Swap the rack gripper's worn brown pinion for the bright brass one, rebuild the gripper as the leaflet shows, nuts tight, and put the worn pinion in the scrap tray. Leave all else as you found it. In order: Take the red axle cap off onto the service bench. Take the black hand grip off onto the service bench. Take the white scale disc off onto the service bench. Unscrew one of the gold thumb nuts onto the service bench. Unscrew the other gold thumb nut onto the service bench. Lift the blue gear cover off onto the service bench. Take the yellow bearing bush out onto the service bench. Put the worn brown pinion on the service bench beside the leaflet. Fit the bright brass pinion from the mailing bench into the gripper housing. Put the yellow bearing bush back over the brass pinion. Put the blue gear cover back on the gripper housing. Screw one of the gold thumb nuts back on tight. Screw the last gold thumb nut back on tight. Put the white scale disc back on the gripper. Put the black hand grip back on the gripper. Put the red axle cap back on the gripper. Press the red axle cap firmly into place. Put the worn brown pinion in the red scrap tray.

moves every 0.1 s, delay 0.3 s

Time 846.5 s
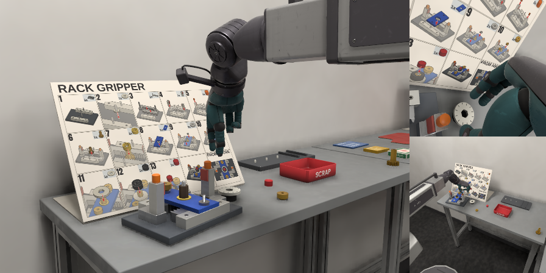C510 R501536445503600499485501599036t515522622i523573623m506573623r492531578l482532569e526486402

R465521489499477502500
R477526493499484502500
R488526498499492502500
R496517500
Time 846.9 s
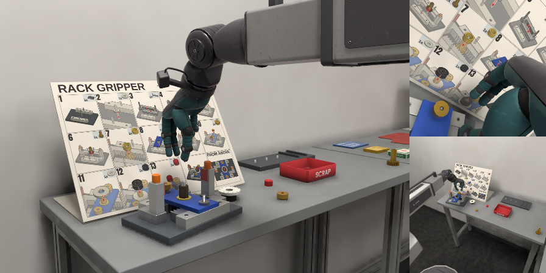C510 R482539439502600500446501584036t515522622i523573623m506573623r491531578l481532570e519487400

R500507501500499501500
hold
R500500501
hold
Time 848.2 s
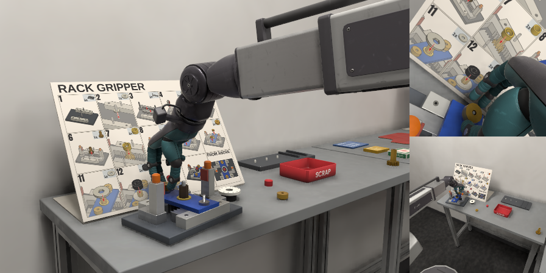C510 R477553437500600500436500577029t516527621i523571623m506570622r492531577l482532570e516499402

Rt500501500m500498500
Rt500505500i500496500m500494500
hold
R500500501500499500500t500505500i500496500m500494500
Rt500499500i500496500m500494500
R500500501500499500500i500496500m500494500
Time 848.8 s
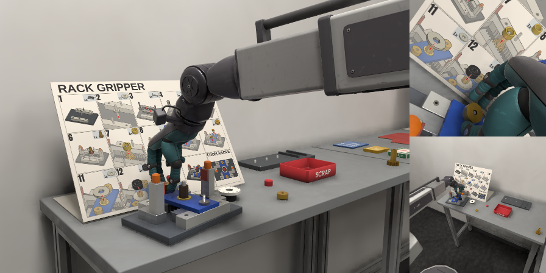C510 R477553437500600500436500577027t515527622i524569623m506568623r492531578l482532571e516500402

R500500501500499500500i500496499m500499499
R500500501500497500500i500496500
R500500501500494500500i500497500
R500500500499485500500t500503499i500501500m500499499
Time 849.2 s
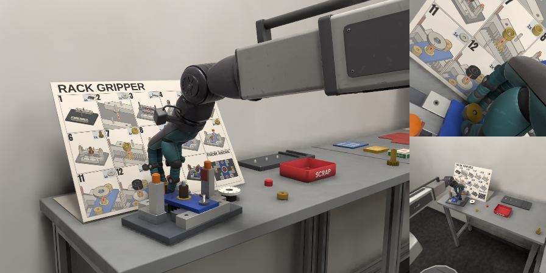C510 R477553437500600500436500576022t515527623i524565623m506563624r492531578l482532571e516500402

R500500500499474500500t501513496i499498499m500494498r500500498l501500499
R501501501500462500500t502521493i498493498m500490496r500499496l501499496
R501501501500454500500t502526490i498488496m500486494l502499496
R500500501499450501500t501527489i498486496m499485494r500499496l502499496
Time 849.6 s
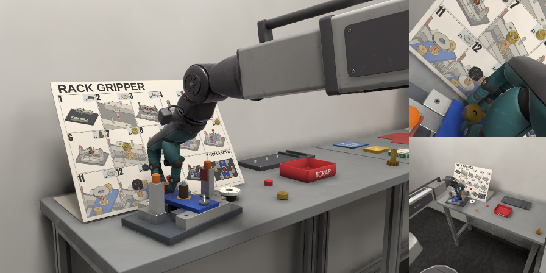C510 R477553437500600500427500569021t515526622i524562623m506563623r492531578l482532571e517500404

R500500501499450501500t501528488i498485495m499484493r500499496l502500496
R500500501499457501500i498486496r500499496l501499496
R500500502499466500500i498487496r500499496l501499496
R500500502499480500500t500528488r500499496l500499496
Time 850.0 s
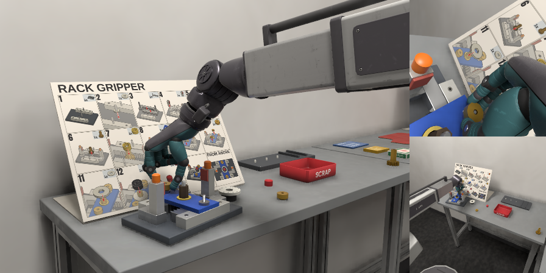C510 R477554437501600500403501524017t517530622i523562622m507562623r492530575l483531567e521500418

hold
Rr500499496l500500498
Rr500499496l500501498
R500500502500499500500t499521492i498491497m499488495r500500497
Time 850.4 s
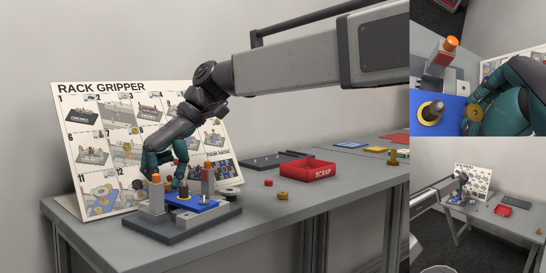C510 R477554437500600500405500468016t517530622i524561622m506561623r492529571l484530562e517500430

R500500502500498500500t500507498i499497499m500496498r500500501l500500501
R500500502500497500500t500499500i500501500m500501500
R500500501500497500500r500500502
R500500501500497500500m500501500
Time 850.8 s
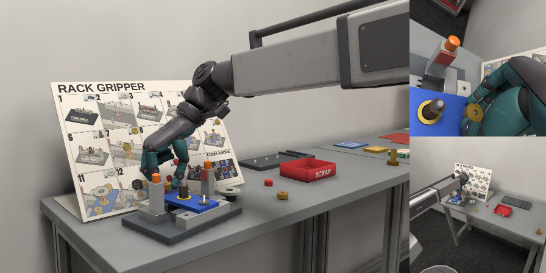C510 R477553437500600500406500465017t517529622i524561622m506561623r492528567l483531558e517500431

Rt499500500i500501500
R500500501500498500500t499498500i500503500m500503500
R500501500t499494500i500508500m500508500r500501502l500500502
R498502501t498492499i500510500m500510500r500501503l500501505
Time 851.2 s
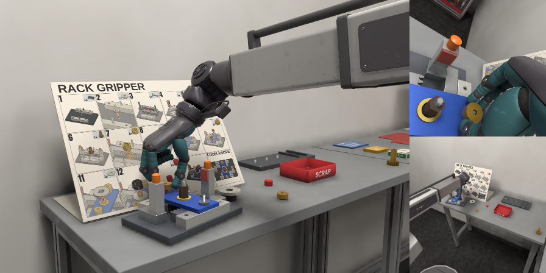C510 R477553437500600500408500460021t518527622i524563623m506563623r492528569l483530559e517500432

R489501505t499495500i500507500
R481499507500499500500t499498500r499501503l500500503
R478499503t499501500r499501503l499501507
R480500495r500501503
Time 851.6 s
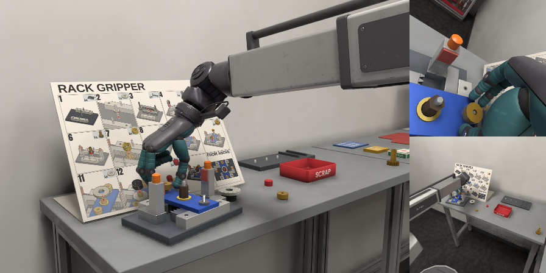C510 R476554437500600500409500459036t516521622i524572623m506572623r492529571l483531562e516501432

R486500489r500501503
R493499485t502504500r500501502
R501499484t502503500l500501502
R507499485t505502500
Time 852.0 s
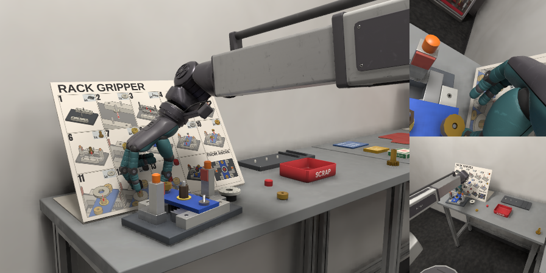C510 R468554437500600500409500458040t513519622i524573623m506574623r492530576l482531569e508500434

R514500491
R517501498t506496501
R517501506t505493502
R514502512t502490502
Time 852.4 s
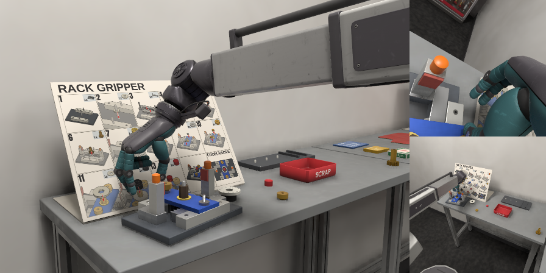C510 R468553431500600500409500458032t513526621i524573623m506574623r491531578l481532570e508500428

R507502516t498488503
R500501518t494487502
R492501516t491489502
R486501511500500500500t490494501
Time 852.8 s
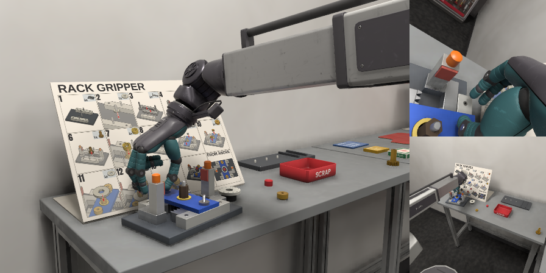C510 R474553433500600500409500458031t523527621i524573623m506574623r491531578l481532570e513500428

R484500502t488502499i500501500
R485500494t491508499
R490500487t494511498
R496501484t500511499
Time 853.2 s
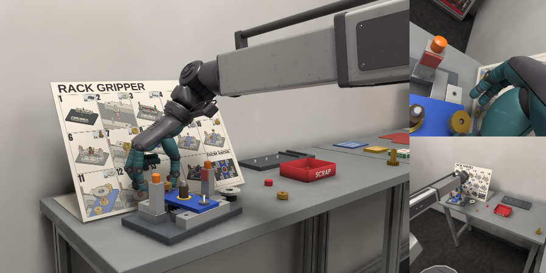C510 R470553438500600500409500459050t518509623i524573623m506574623r491531578l481532570e511500434

R505500484t504511499
R512500488t509508500
R516500495t511503500
R517501503t511497501
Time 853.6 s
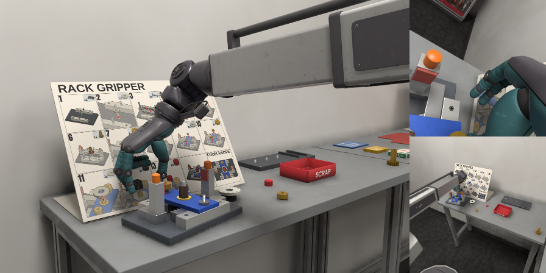C510 R467553433500600500409500458040t504519621i524574623m506574623r491531578l481532570e507500430

R515501511t508492502
R511502516t504488503
R503502518t499485504
R496502518t493483504
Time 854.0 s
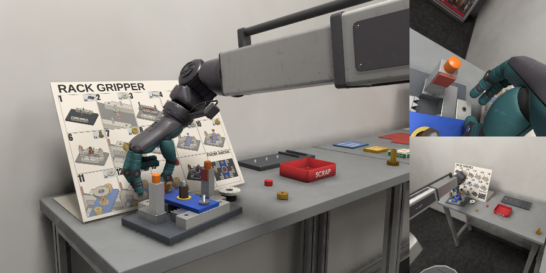C510 R472553431500600500409500458026t517533619i524574623m506574623r491531578l481532570e512500427

R489502515t488483503
R485501510t484488502
R484501500t484500500
R487500490t488507499
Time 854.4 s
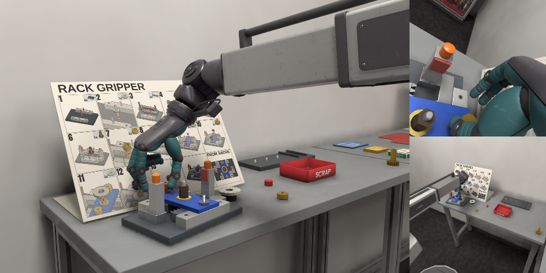C510 R473553436500600500409500459041t531518622i524574623m506574623r491531578l481532570e512500432

R494500485t493509498
R500500484t499511498
R508500487t506511499
R514499491t512509500
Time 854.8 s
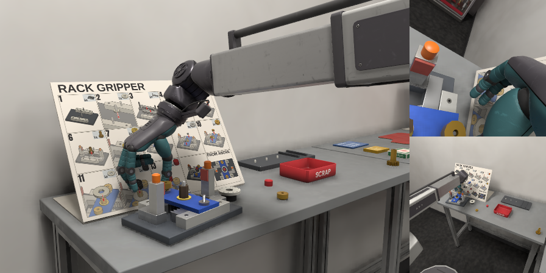C510 R467553436500600500409500459049t507510623i524574623m506574623r491531578l481532570e508500432

R517500498t515504501
R517501505t515496503
R513502512t514489504
R508502516t510482505
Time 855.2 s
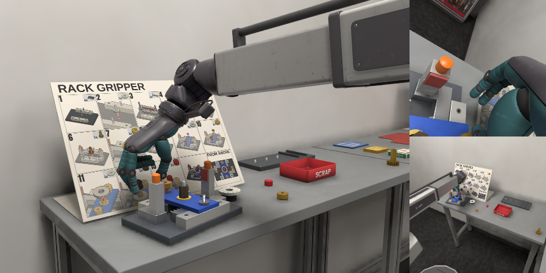C510 R469553432500600500409500458031t502528619i524574623m506574623r491531578l481532570e509499428

R504502514t504476506
Rt497472507
R503503506t494469507
Rt490470505
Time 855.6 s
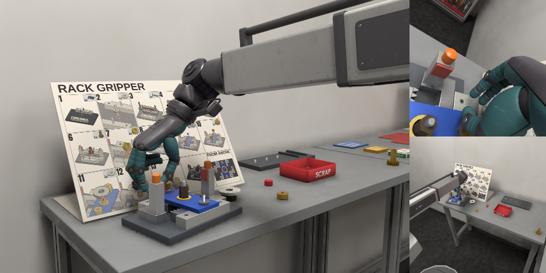C510 R473552434500600500409500458020t527540616i524574623m506574623r491531578l481532570e513499430

Rt488481501
R499501502t490504499
R496500504t494514499
R491500506t498515499
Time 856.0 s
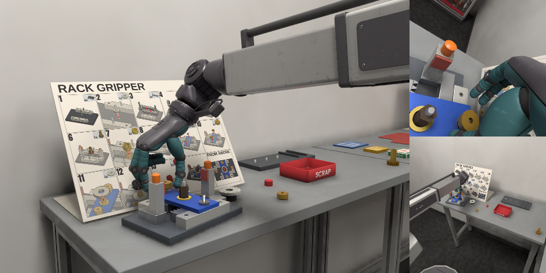C510 R474553436500600500409500459051t522508623i524574623m506574623r491531578l481532570e513500432

R487501504
R486501500t500508499
R488500493t501510499
R491499488t502510498
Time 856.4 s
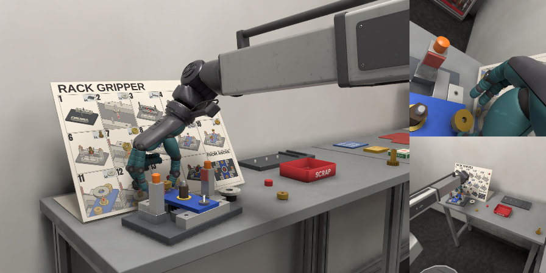C510 R472553438500600500409500459045t515514623i524574623m506574623r491531578l481532570e512500433

R498499484t504510499
R504500484t507508499
R511500488t508503500
R515500494t508498501
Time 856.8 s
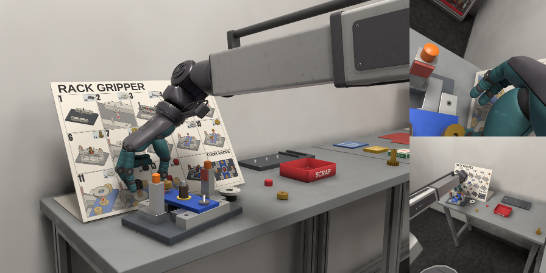C510 R467553435500600500409500458038t510521621i524574623m506574623r491531578l481532570e507500432

R517501501t505495501
R515501507t502493501
R510501513t499491501
R503500517t497492501
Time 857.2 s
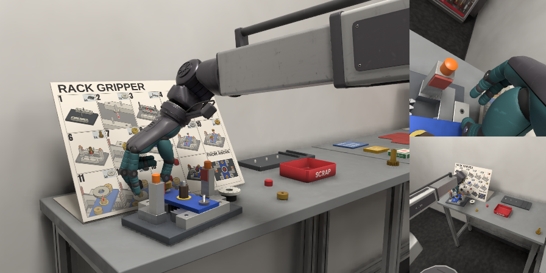C510 R471553431500600500409500458029t518530620i524574623m506574623r491531578l481532570e510500427

R496500517t494492502
R490500514t491495501
R485500507t490500500
R484500500t491505499
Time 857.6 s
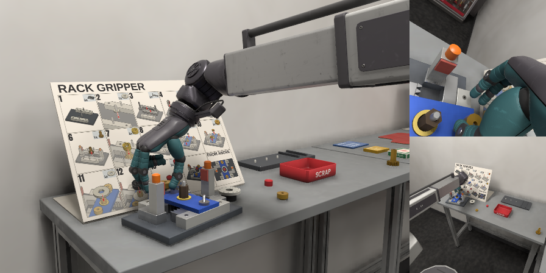C510 R474553435500600500409500459039t524520622i524574623m506574623r491531578l481532570e514500430

R486499493t494508499
R490499489t498509499
R497499486t502510499
R504500485t505507500
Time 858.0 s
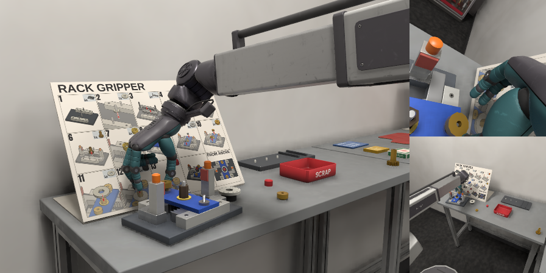C510 R469553437500600500409500459046t511513622i524574623m506574623r491531578l481532570e509500434

R510500488t507505500
R513500493t510500501
R515500501t510495502
R514501508t508491502
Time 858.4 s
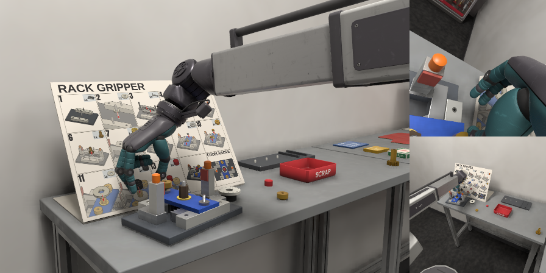C510 R468553432500600500409500458033t507527620i524574623m506574623r491531578l481532570e508500429

R510501514t504488502
R504501517t498488502
R496500516t494491501
R490500513t493496501
